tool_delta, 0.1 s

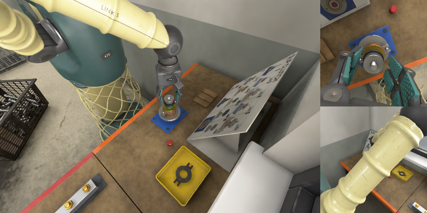R 4 445 393, 0 100 0, -99 0 -12, 57. Base. Camera 588, -6 79 61, 100 7 0

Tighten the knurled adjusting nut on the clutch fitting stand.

R500500500500500471500 B500500500
